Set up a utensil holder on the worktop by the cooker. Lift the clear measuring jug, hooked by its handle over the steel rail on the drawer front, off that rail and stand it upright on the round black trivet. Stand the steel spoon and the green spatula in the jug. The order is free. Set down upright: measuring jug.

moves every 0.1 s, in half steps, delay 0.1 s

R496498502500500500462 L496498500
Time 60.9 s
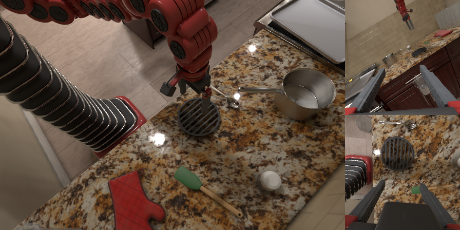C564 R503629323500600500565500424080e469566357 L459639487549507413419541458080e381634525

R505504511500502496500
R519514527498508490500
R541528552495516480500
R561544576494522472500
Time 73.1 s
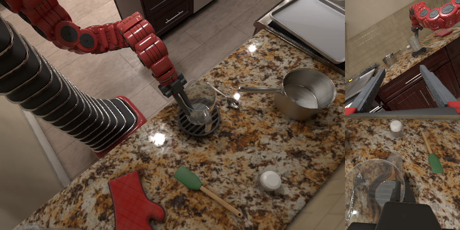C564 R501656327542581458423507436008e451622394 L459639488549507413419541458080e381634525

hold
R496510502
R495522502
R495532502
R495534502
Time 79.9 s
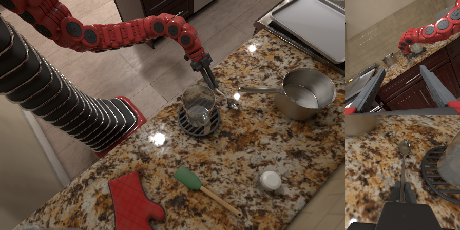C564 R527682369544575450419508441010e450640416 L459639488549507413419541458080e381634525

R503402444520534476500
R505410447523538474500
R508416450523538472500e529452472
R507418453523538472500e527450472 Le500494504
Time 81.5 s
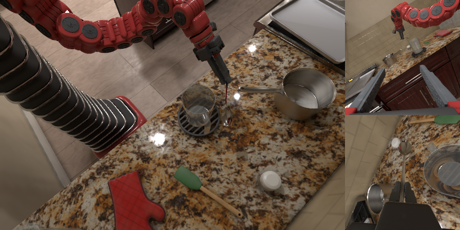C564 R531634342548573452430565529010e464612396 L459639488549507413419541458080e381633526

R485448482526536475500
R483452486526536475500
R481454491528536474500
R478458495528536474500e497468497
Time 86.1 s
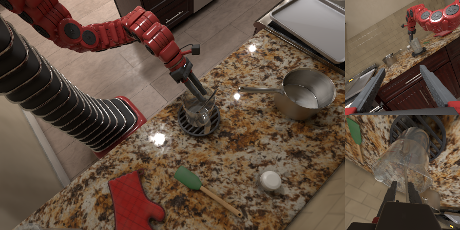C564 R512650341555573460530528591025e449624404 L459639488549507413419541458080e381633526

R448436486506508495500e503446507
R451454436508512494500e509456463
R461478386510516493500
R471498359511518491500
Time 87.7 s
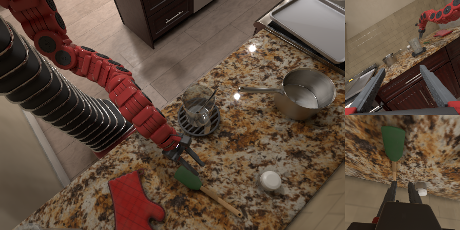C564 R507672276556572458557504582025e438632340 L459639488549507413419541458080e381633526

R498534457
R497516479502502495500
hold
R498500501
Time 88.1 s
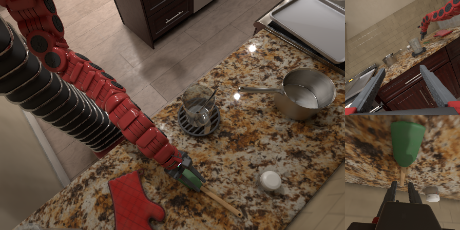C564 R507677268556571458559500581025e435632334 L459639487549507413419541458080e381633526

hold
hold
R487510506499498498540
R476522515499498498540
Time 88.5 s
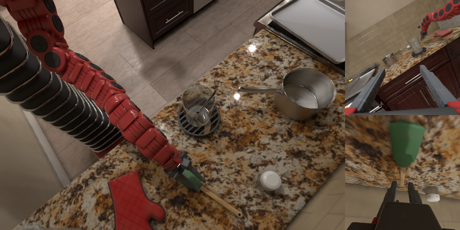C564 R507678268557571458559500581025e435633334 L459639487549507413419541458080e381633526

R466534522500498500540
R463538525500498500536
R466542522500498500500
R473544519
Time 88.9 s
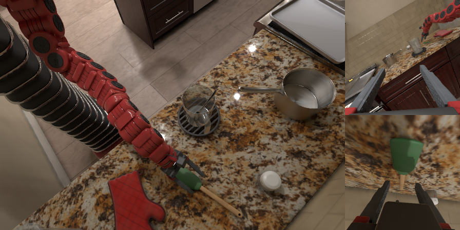C564 R503683271558571459558500581072e433639340 L459639488549507413419541458080e381633526

R481542511500498500500
R487538506
R492524501
hold
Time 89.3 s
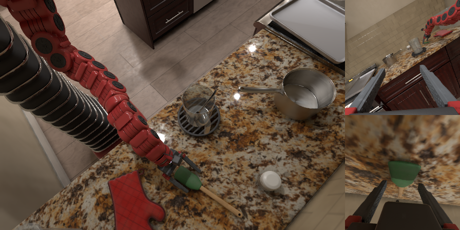C564 R500690273558571460557500582073e431643341 L459639488549507413419541458080e381633526

hold
hold
R498498501
hold
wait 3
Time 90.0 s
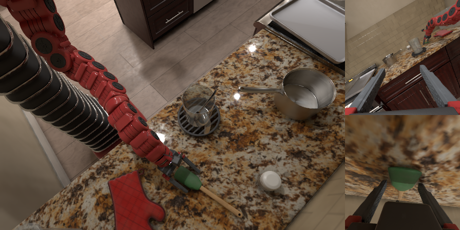C564 R500691273558571460557500582073e431643341 L459639488549507413419541458080e381633526

R498500501
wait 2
R498500501500500500460
R498500501500500500460
R498500501500500500460
R499500498500500500460
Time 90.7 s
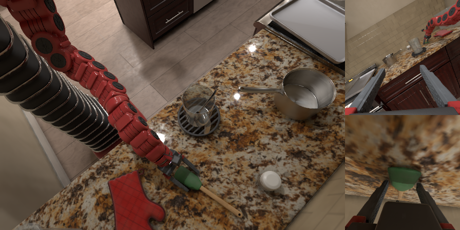C564 R500691274558571459557500582053e431644342 L459639488549507413419541458080e381633526

R499500498500500500490
R499500498500500500490
R499500498500500500490
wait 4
R496478506498498501500
R493454519496494502500
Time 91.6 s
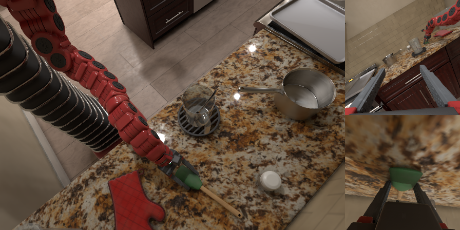C564 R500691274558571459557500582052e431644342 L459639488549507413419541458080e381633526

R489416534492490506500
R483386545485486511500
R474370554480484518500
R468362556476482524500
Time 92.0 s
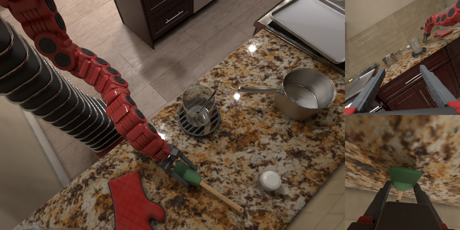C564 R498679279558570459552506585052e435640351 L459639488549507413419541458080e381633526

R466360555473480528500
R466360555472480530500
R466358555470478531500
R464356556468478532500e547430545
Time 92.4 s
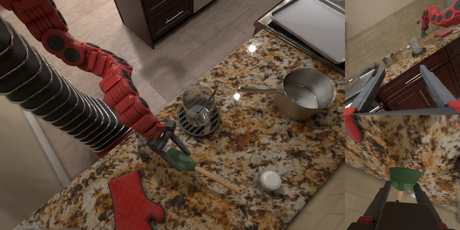C564 R494660286554572455542523588052e440634357 L459639488549507413419541458080e381633526

R465356558468478530500e553416553
R465354558469478529500e555402563
R465358558470478531500e560396569
R464362556470478531500e556390569 Le503502501
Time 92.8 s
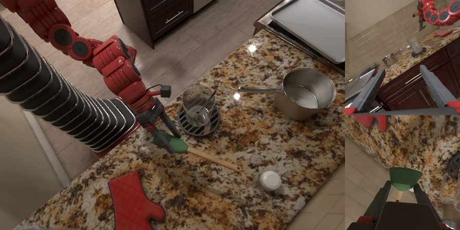C564 R488636296547571448524547585052e449618368 L459639488549507413419541458080e381633526

R469374558471476533500e552394571
R476388557471476533500e543402575 Le503498503
R482408557472474535500e535416576
R487420554472472535500e526424581 Le501498502
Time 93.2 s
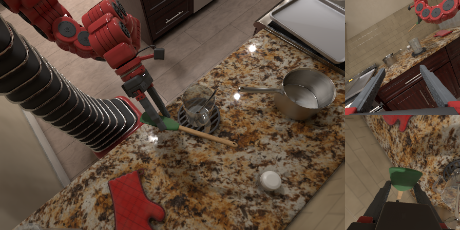C564 R484617305542570442504562578052e456602379 L459639488549507413419541458080e381633525

R491434552473472537500e515432586
R495446551475470536500e506438585
R498450549475470536500e498446582
R502456548475470536500e497460572
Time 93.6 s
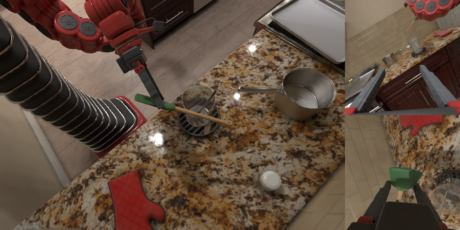C564 R483608312538569439482571569052e458594388 L459639487549507413419541458080e381634525

R504464548476470535500
R506468548476470535500
R508472547476468535500
R508478547476468535500
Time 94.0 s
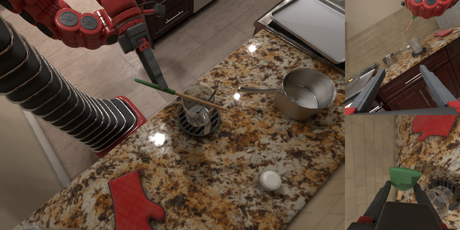C564 R484601321535568435455573552052e458588401 L459639488549507413419541458080e381634525

R510482546478468534500
R512484545479470536500
R512488545479470536500
R514490544479470536500
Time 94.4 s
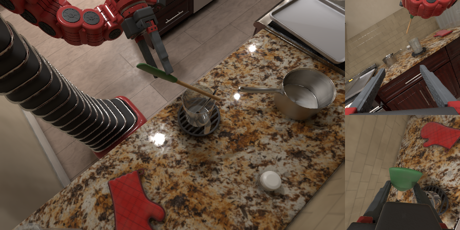C564 R486599328533566433434567534052e458588408 L459639488549507413419541458080e381634525

R514492546479468536500
R514492544479468536500
R516494545479468536500
R515496544479470536500
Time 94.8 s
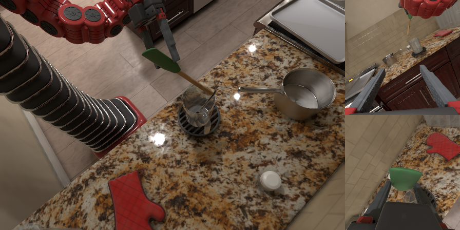C564 R489598335532565431417555513052e457589415 L459639488549507413419541458080e381634525

R517498543481470535500
R517498543481470535500
R517498543481468535500e501514532
R516498541481470535500
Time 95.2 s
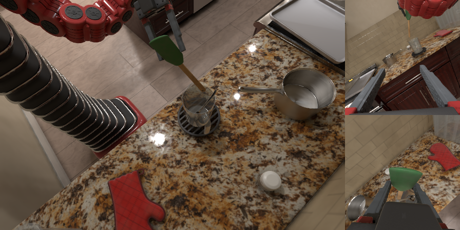C564 R492598342531563429408538494052e456590421 L459639488549507413419541458080e381634525

R514498535485474529500
R510500526488482523500
R505500515493488514500
R501498506496494506500
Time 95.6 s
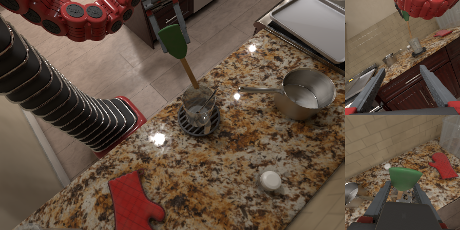C564 R494598348530562428405521479052e456592424 L459639488549507413419541458080e381634525

hold
hold
hold
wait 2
R495498498
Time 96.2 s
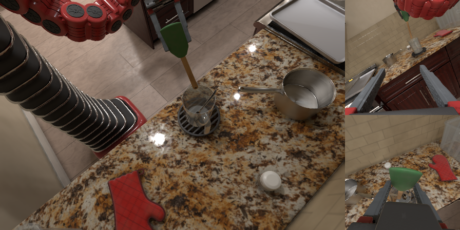C564 R495598348531562428405520477052e456592424 L459639488549507413419541458080e381634525

hold
hold
hold
R501518502499498503500
R507542506496494506500
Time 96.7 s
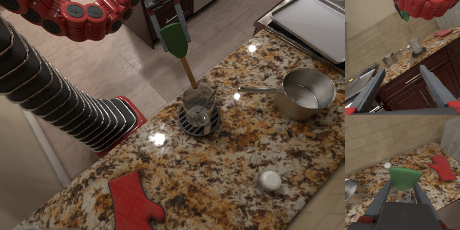C564 R494598348530562428405520477052e455592424 L459639488549507413419541458080e381634525

R515574509494490511500
R520598511493488514500
R523614512493486519500
R524620513493484519500
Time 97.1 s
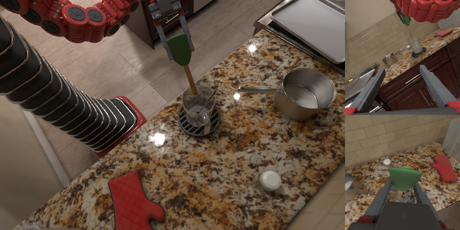C564 R498612349530562427405512471052e453603426 L459639488549507413419541458080e381634525

R524616513493484519500
R521606512494486516500e483586501 Le502498504
R516586510495488513500
R512564508
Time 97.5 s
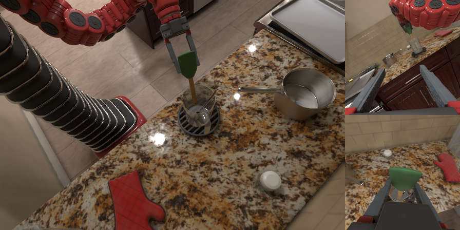C564 R502629351530562427407502463052e450616427 L459639488549507413419541458080e381634525

R509546505498492505500
R507534506498494505500
R502520504
R499510503
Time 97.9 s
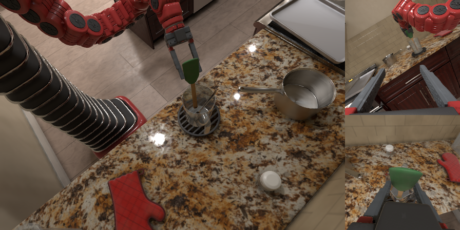C564 R503636352530562427408498460052e449621426 L459639488549507413419541458080e381634525

hold
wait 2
R497498499500500500528
hold
hold
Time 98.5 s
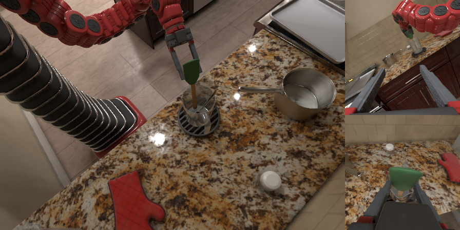C564 R503637352530562427408497460052e449621426 L459639488549507413419541458080e381634525

hold
hold
hold
hold
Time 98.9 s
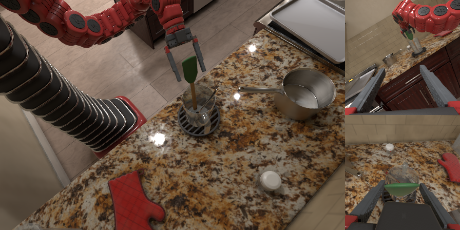C564 R503637352530562427408497460080e449621426 L459639488549507413419541458080e381634525

hold
R496496502
R491488515
R485478531
R478466549
R472458563
R466454579
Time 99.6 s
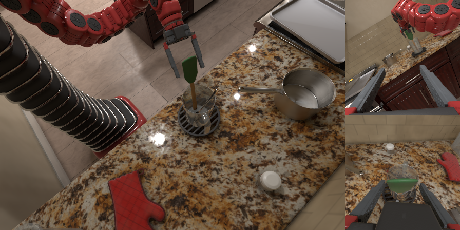C564 R501634357530562427409498460080e447619431 L459639488549507413419541458080e381634525

R461456593
R459464602e459480580 Le500496504
R458472607e452486579
R463482594e458488567
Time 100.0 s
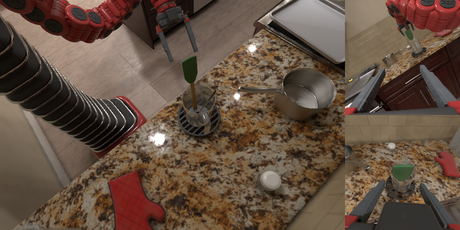C564 R496628371531562427409498459080e441616443 L459639488549507413419541458080e381634525

R470486573e468494550 Le499492507
R480494544
R490496522
hold
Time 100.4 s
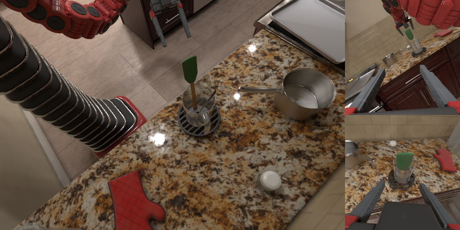C564 R491626383530562427409498460080e437615450 L459639488549507413419541458080e381633525

hold
hold
hold
hold
